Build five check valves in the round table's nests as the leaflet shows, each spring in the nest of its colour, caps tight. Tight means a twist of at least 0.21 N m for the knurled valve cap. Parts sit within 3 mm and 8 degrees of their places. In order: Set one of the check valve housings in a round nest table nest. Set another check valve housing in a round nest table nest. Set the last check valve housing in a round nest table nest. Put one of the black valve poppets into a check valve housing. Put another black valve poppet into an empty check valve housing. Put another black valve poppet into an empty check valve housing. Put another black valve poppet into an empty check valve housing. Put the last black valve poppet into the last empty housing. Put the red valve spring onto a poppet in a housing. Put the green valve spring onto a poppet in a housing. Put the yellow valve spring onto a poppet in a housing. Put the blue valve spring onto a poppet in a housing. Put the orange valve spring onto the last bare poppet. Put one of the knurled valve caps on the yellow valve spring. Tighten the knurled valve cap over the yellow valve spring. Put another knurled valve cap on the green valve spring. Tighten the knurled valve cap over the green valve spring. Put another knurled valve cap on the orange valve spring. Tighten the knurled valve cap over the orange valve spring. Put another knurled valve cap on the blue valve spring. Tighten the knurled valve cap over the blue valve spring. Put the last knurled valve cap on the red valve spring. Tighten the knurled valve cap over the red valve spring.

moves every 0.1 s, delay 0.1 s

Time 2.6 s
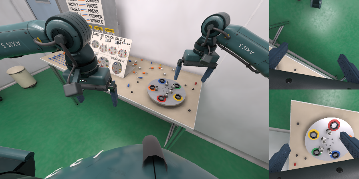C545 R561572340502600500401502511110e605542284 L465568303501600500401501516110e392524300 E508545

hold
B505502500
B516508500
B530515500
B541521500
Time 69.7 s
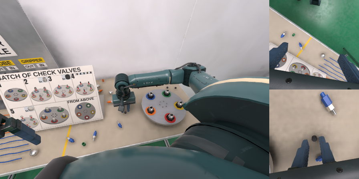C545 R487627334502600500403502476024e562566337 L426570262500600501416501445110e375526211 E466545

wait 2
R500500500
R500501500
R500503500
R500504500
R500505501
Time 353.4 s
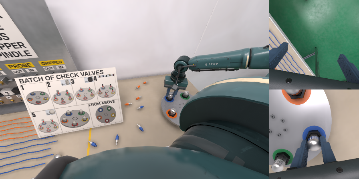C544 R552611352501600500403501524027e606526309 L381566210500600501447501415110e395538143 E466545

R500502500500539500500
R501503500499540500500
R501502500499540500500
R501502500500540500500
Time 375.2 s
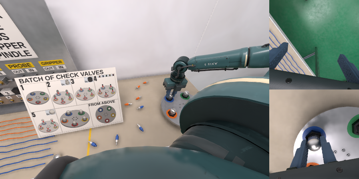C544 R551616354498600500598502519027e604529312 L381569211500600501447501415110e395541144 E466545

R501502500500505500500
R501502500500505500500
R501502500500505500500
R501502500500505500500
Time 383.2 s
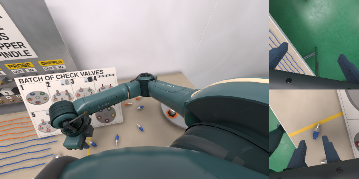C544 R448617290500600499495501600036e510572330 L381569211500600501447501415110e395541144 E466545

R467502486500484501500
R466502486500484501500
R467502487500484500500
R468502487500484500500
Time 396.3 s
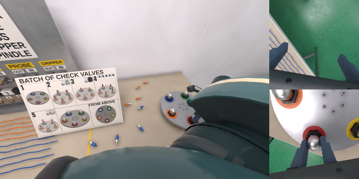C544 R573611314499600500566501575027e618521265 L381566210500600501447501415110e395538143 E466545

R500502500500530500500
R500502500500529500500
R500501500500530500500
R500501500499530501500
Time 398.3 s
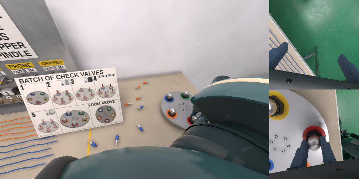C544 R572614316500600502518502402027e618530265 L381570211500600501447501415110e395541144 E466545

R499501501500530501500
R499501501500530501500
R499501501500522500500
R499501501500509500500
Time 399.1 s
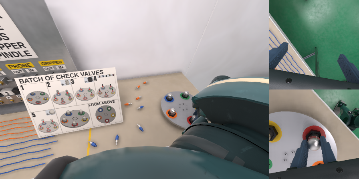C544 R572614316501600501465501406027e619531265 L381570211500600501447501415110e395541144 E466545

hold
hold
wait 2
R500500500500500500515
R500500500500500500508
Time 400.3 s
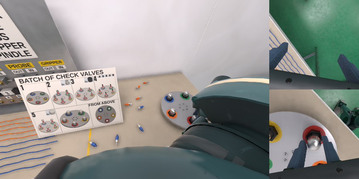C544 R572614316501600501465501406035e619531265 L381570211500600501447501415110e395541144 E466545

R500501500500455501500e499493503
R500501499500450501500e499493501
R501500500501449500500e499492502
R500499500501448500500e499492503
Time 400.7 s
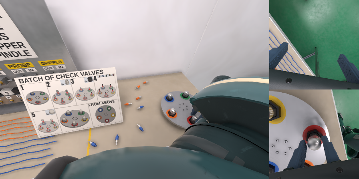C544 R572614316500600501512501401035e618528266 L381569211500600501447501415110e395542144 E466545

R500500500500449500500e499492504
R500500500500450500500e499492505
R500500500500449500500e499492504
R500500500500449500500e499492504
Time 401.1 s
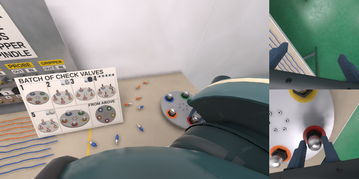C544 R572614316498600501583502445035e618525268 L381569211500600501447501415110e395541144 E466545

R500500500500449500500e498493504
R500500500501448500500e498492504
R500500500500449500500e498493504
R500500500500450500500e498493504
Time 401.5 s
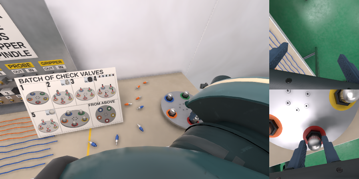C544 R572614316498600500600502509035e617522270 L381569211500600501447501415110e395541144 E466545

R500500500500449500500e498494504
R500500500500449500500e499493504
R500500500500450500500e498493504
R500500500500449500500e498493504
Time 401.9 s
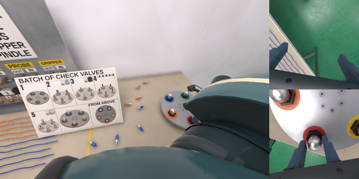C544 R572614316499600499566502575035e616519272 L381569211500600501447501415110e395541144 E466545

R500500500500449500500e498494504
R500500500500449500500e498493504
R500500500500450500500e498494504
R500500500500449501500e498494504
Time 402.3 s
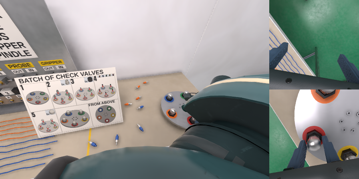C544 R572614316500600498496502600035e615516274 L381569211500600501447501415110e395541144 E466545

R500500500500449500500e498494504
R500500500500450500500e497494505
R500500500500449500500e497494504
R500500500500449500500e497494504
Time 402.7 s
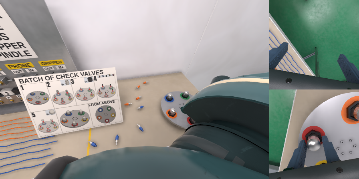C544 R572614316501600499422501562035e614513275 L381570211500600501447501415110e395541144 E466545

R500500500500449500500e497494504
R500500500500449500500e498494504
R501500500500459500500
R500500500500479500500
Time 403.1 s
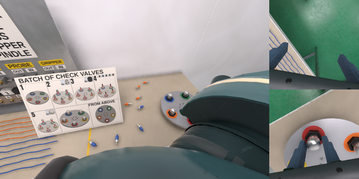C544 R572614316501600500400501491035e613510277 L381569211500600501447501415110e395541144 E466545

R500500500500494500500
R500500500
hold
R500500500500500500496
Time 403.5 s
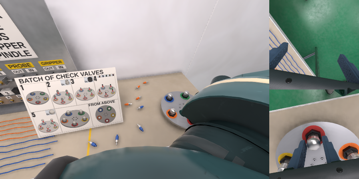C544 R572614316501600500404501472035e613510278 L381569211500600501447501415110e395541144 E466545

R501500500
R501500500500500500492
hold
hold
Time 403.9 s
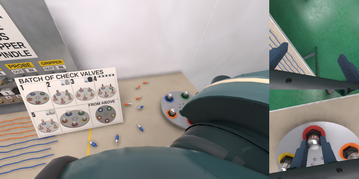C544 R572614316501600500404501472027e613510278 L381569211500600501447501415110e395541144 E466545

hold
R500500499500500500494
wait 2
R500501500500508500500
R500501500500524500500
R500502500500535500500
R500502499500539500500
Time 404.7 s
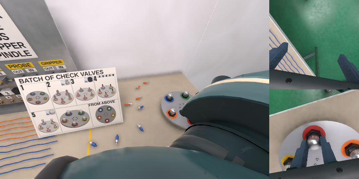C544 R572614316501600500401501487027e613510277 L381569211500600501447501415110e395541144 E466545

R500502499500540500500
R500501500499540501500
R500501500499540501500
R500502499500540500500
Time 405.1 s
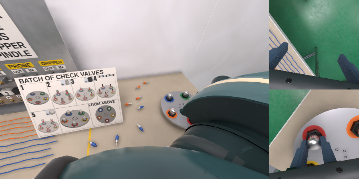C544 R573614316501600499410501544027e613511276 L381569211500600501447501415110e395541144 E466545

R499502500500540500500
R499501500500540500500
R499501500500540500500
R499502500500540501500
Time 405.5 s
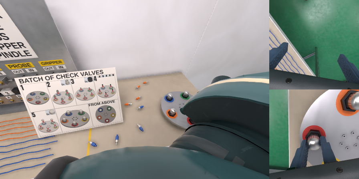C544 R573614316501600499450501587027e614512276 L381569211500600501447501415110e395541144 E466545

R499502500500540501500
R499501500500540500500
R499501500500540500500
R499502500500540501500
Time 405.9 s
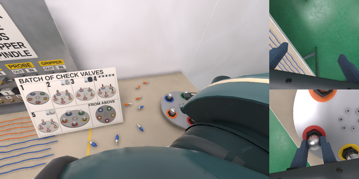C544 R573615316500600499500501600027e614514275 L381569211500600501447501415110e395541144 E466545

R499502500500539501500
R499501500500540500500
R499501501500540500500
R499501501500539501500
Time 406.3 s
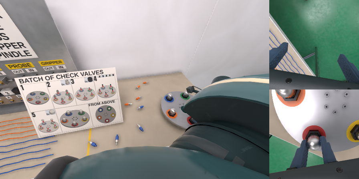C544 R573615316499600499562501578027e615515274 L381569211500600501447501415110e395541144 E466545

R499502501500539501500
R500502501500540500500
R500501501500540500500
R500501501500539500500
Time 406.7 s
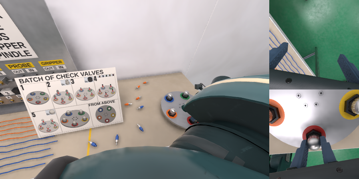C544 R573611313498600500596501529027e616513271 L381566210500600501447501415110e395538143 E466545

R500502501500539500500
R500502501500539500500
R500501501500540500500
R500501501500540500500
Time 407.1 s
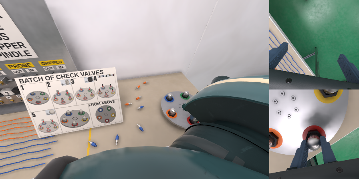C544 R572615316499600501596501471027e616518273 L381569211500600501447501415110e395541145 E466545

R500502501500539500500
R500502501500539500500
R500502501500540500500
R500501501500540500500
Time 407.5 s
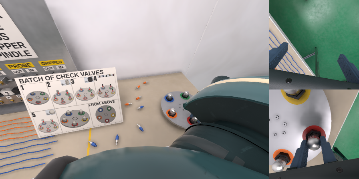C544 R572615316499600501563501423027e616519272 L381569211500600501447501415110e395541145 E466545

R500501500500540500500
R501502500500539500500
R501502500500539500500
R501501500500540500500
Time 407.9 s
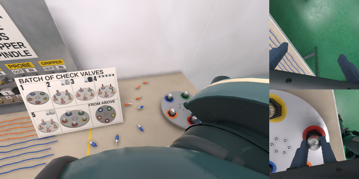C544 R572615316500600501516501401027e617520271 L381569211500600501447501415110e395541144 E466545

R500501500500532500500
R500501500500517500500
hold
hold
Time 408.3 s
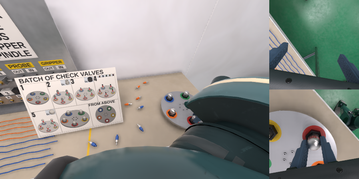C544 R572615316501600501467502406027e617521270 L381569211500600501447501415110e395541144 E466545

R501501500500500500515
R501501500500500500508
hold
hold
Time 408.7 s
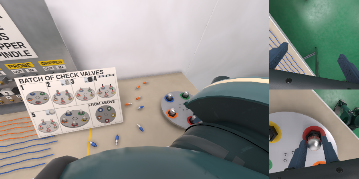C544 R572615316501600501465502406036e617521270 L381569211500600501447501415110e395541144 E466545

R499500500
hold
R500499500500497500500
R500499500500480500500e500500499
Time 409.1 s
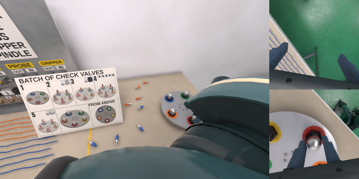C544 R572615316501600501465502406035e617521270 L381569211500600501447501415110e395541144 E466545

R500500500500461500500e499497501
R500500500500451500500e499494504
R500500500500450500500e498493504
R500500500500450500500e498493504
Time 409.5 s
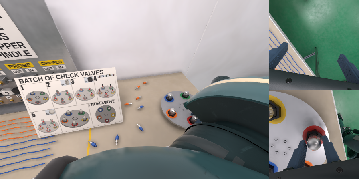C544 R572615316500600501513501401035e617520271 L381569211500600501447501415110e395541144 E466545

R500500500500449500500e498493504
R500499501501449500500e498492504
R500500500500449500500e498493504
R500500500500449500500e498494504
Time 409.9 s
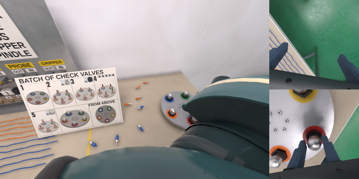C544 R572615316499600501578502437035e616517273 L381569211500600501447501415110e395541144 E466545

R500500500500450500500e498494504
R500500500500449500500e498493504
R500500500500449500500e497494504
R500500500500448500500e497494504
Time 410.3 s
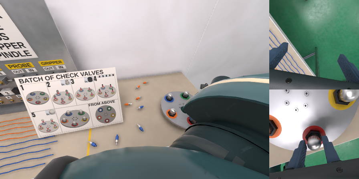C544 R572615316498600500598502517035e615514275 L381569211500600501447501415110e395541144 E466545

R501500500500449500500e498493504
R500500500500449500500e498493504
R500500500500450500500e497494504
R500500500500450500500e497494504
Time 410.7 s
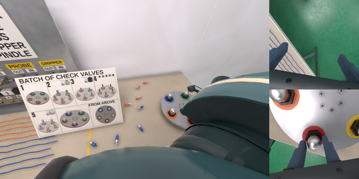C544 R573615316499600499558501581035e614512277 L381570211500600501447501415110e395541144 E466545

R500500500500450501500e497494504
R500500500500449500500e497494505
R500500500500449500500e497495505
R499500500500449500500e497495505
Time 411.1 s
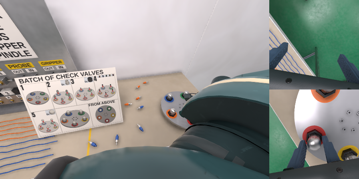C544 R573615316500600498496502600035e612509278 L381569211500600501447501415110e395541144 E466545

R500500500500449500500e497495505
R500500500500449500500e496494505
R500500500500450500500e496494505
R500500500500450500500e496495504
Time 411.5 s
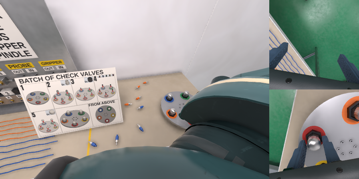C544 R573615316501600499422502562035e611507281 L381570211500600501447501415110e395541144 E466545

R500500500500448500500e496494505
R500500500500449500500e496494505
R500500500500451500500e497495505
R500500500500468500500
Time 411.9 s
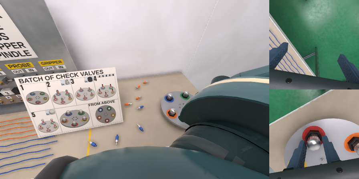C544 R572615316501600500400501491035e609504283 L381569211500600501447501415110e395541144 E466545

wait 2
R500500500500500500500
hold
R500500500500500500488
hold
